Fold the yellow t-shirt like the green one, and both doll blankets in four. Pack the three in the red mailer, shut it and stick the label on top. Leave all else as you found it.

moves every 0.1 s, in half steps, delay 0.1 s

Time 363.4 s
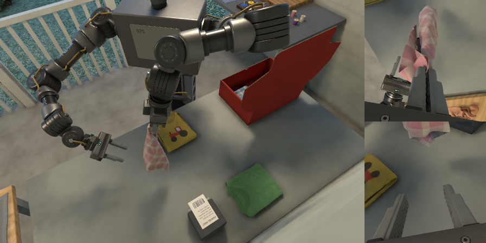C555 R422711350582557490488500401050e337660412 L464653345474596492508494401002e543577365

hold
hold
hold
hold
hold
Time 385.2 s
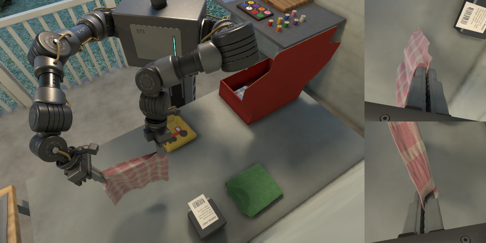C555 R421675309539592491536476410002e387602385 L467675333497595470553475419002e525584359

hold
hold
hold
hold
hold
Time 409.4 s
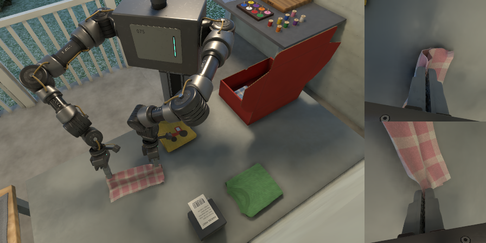C555 R400737335517585450519448417002e344645401 L453737349505594466521466408002e495636354

R491530539496500499500 L490528537
R490528537496500499500e481520523 L490528537
R490528537496500499500e481518523 L491528539
R490526535496500499500 L490526535
R493522530496500499500 L491522531
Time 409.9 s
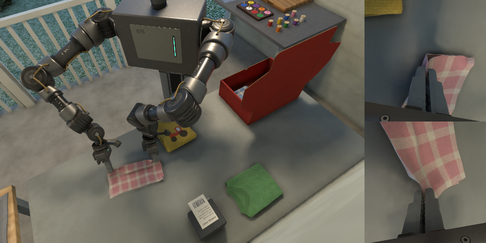C555 R398744344518583447518445419002e339650407 L450744358505594466521466408002e489642357

R493516522 L495516522
R497510513 L497510513
hold
hold
hold
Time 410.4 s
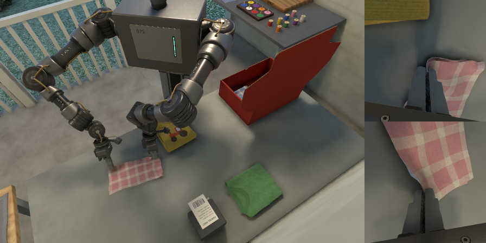C555 R396748349518582446518443420002e336653410 L449748363505594466521466408002e486646359

hold
R500498502506500501514 L500496502502500501514
R500496502513500503513 L500494502507500503513
R501492504522500505500 L499494506513500503500
R500492508528500508521 L498494509517500504509
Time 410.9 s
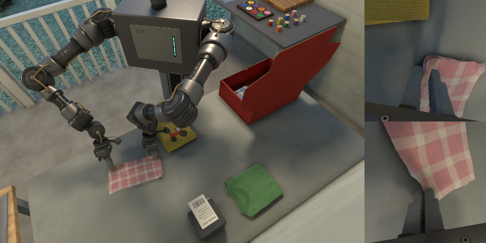C555 R396747349518584449518446418004e337652409 L449747363504595468522468408017e487645359

R496494511533500511500 L497494513519500504500
R497494513535500510518 L497494513520500506518
R495496515535500510500 L495498515518500506500
R495498515535500510500 L495500515518500506500
R496502517533500511500 L494502520520500506500
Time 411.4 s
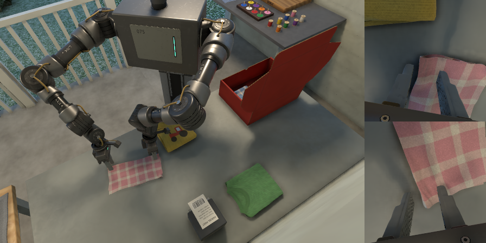C555 R396746352511596473522472407033e346645400 L448746366501599483522483404033e494644355

R496502519533500509500e548484466 L496500519520500506500
R494496520528500508500 L496494517515500505500
R495482515522500505504 L495484515511500504504
R497462513513502503500 L496462511507502503500
R500440508506508501503 L496440501504508501503e506450490
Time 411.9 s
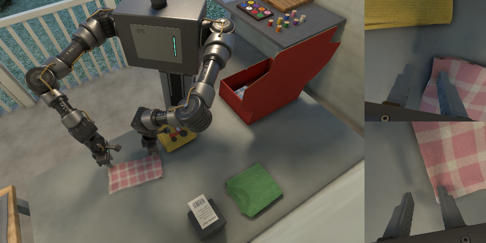C555 R395745356504600498523497403033e355641393 L447745371497600497523498403033e499645354

R507438504502518500500 L500438482502518500500
R515448505500526498505 L501448459500528500500
R524460505500532498500 L502458438500532500500
R530466503500534498504 L499466424500532502504
R530476503501534498500 L496476429500534502500
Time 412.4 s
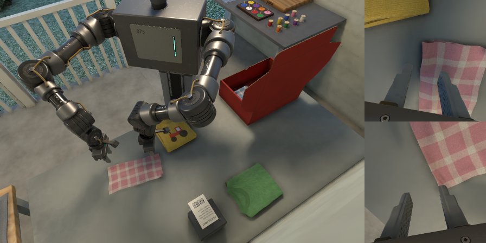C555 R397732358505600500507499400037e353634393 L447732364496600499506500400036e502633352

R528482504501534496500e505496495 L492484438500534502505
R526490504499534496500e502500500 L488488449500534502500
R524494505499532494503e500504500 L486492458500534502500e488482503
R524496505499532494500 L484496465501534504500
R523496503497534495500 L482496465501534504504
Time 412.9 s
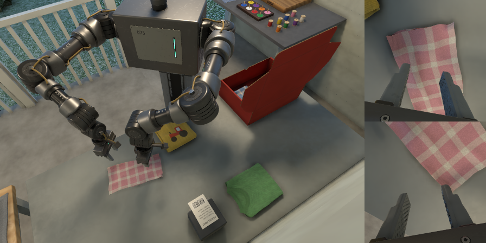C555 R404728359507600498477499403044e354633393 L445728350495600502477501403042e502629351

R524500507497534495500 L483500469501534504500
R523498503497534495504 L483496469501534504500
R523498503499534494500 L482496474501534506500
R523498503499534494500 L480498478501534504505
R523498501497534495500 L479500482501532504500
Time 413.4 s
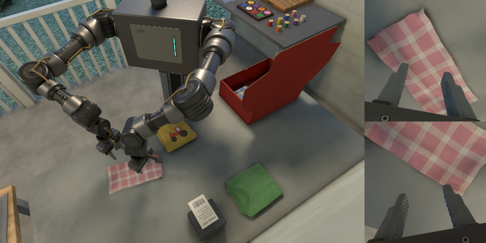C555 R409727360511599493450499413048e353636393 L440727342493600505449501414046e498627353

R520500499497534497505 L478500487501532504500
R520502497497534497500 L481502488501534504500
R520504497497534497500 L481502488503534503503
R520506497495532497500e515506492 L483506488503534503500
R521508495495532497503 L481508490503534503500e470518513
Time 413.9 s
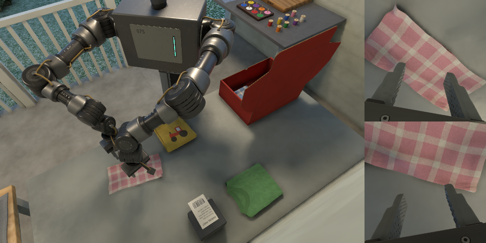C555 R415728360511599487427499432053e355639392 L435727338492599509427500432054e491627355

R521510493495534497500 L482510492502534501500e467526518
R521512493495534497500 L484512491502532501504e465530518
R519514492495534497500 L486514491502532501500e464532523
R519512492495532497503 L486514493503532503500e464532521
R517512492495526497500 L489514496502528501500
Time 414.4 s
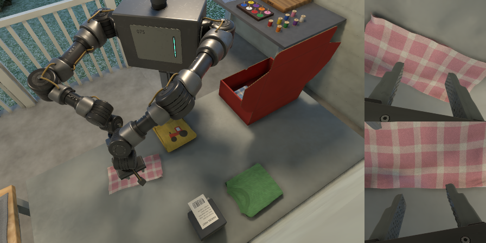C555 R420730358509598480410499456056e360642390 L431730335494599514410500456058e483633360

R513508495498520499500 L491510496502520501500
R507504496498512499500 L495504497500512500500
L498502499500504500504
L500500500
L500500500500500500497
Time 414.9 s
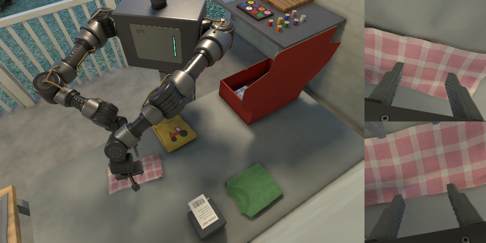C555 R422732357507597477405500470059e363645389 L429732335495599516404500470063e477637364

hold
hold
hold
hold
R500508498 L499506504498500500500
R501518494498502500500 L497516507496500501500
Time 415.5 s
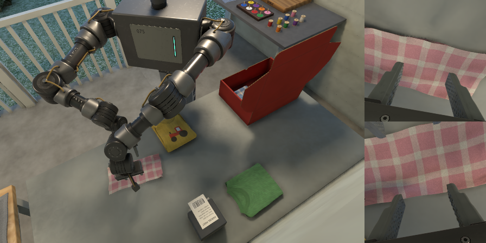C555 R422732357507597476405500470059e362645389 L429732335495599516404500470060e476638364

R500530492496502499500 L494528510496502499500
R502536491496502499500 L494536508493502497500
R498540492496504499500 L494540508491502498500
R501540494495504497500 L497542505493502497500e490538517
R501540498496502499500 L499542502496502499500
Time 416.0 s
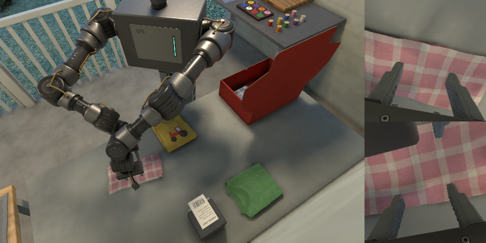C555 R422740354507596474404500472059e363650390 L428740336496599511404500472060e475642365

R500538500 L500542500
R500532500 L500534500
R500524500 L500524500
R502512500 L500512500
L500504500
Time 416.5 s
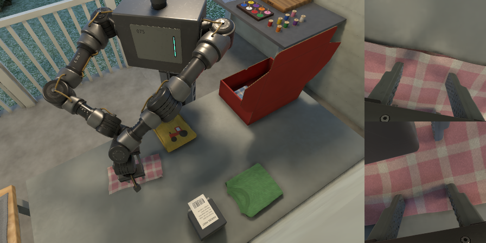C555 R422748354507596472404500473059e364657392 L427748337497599510404500472060e472651369

R500500502
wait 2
L500502500
R500504500 L500504500
R500506498 L500508502
R500506498 L500508502
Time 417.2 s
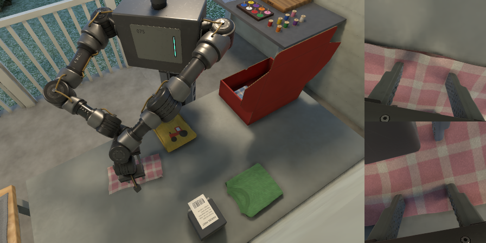C555 R422749354507596472404500473059e364657392 L427749337497599510404500472060e472652370

R501504498 L500508500
R502506500 L500508502
R501506498 L500510502
R500508498 L500508500
hold
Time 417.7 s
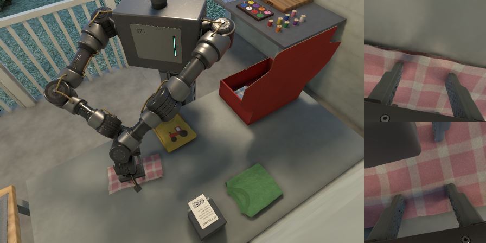C555 R423750354508596472404500473059e364658392 L427750337497599510404500472060e471653371

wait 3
R500506498500500500493 L500508502500500500493
hold
R500508498
hold
R500506498500500500494 L498508500502500501494
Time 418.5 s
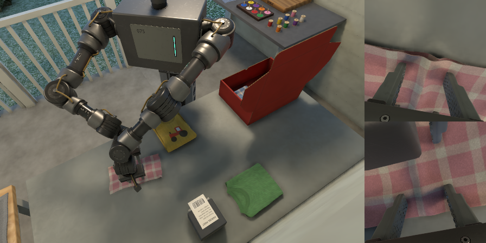C555 R423750354508596472404500473052e364658392 L428750337497600509404500472053e471653371

hold
hold
R498508499 L500510500
R498508499500500502494 L500510500500500500494
L500508500
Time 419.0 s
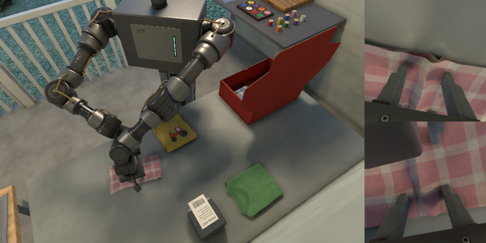C555 R423750354508596472404500473047e364658392 L427750337497599510404500472047e471653371

hold
R498508499502500500500
R498508499502500500494 L500510500500500500493
hold
L500508502
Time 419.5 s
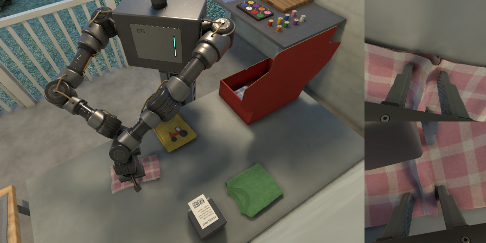C555 R423750354508596472404500473035e364658392 L427750337497600509404500472035e471653371

hold
R498506500500500500493 L500508500502500501494
R498508500
hold
hold
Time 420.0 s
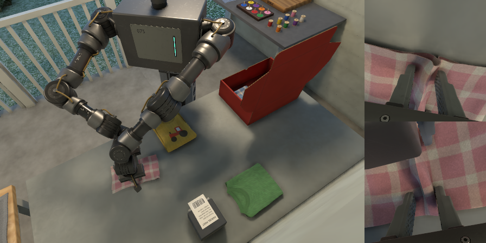C555 R423750354508596472404500473028e364658392 L427750337497599510404499472029e471653371

R498508499500500502494 L500510500500500500494
hold
hold
L500508500
R498508499502500500494 L500508500502502500493
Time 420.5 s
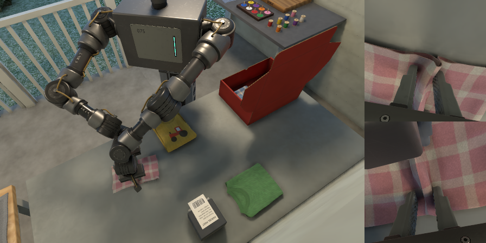C555 R423750354508596471404499473023e364658392 L428750337497600509404499472023e471653371

hold
hold
L499510502
R498508500500500500493 L499510502500500500494
hold
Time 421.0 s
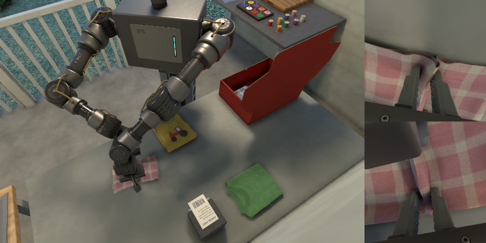C555 R423750354508596472404500473017e364658392 L428750337497599510404500473017e471653371

R500508500 L500508500
hold
R500508500502500501495 L500508502502500500496
hold
L502510501500500500503
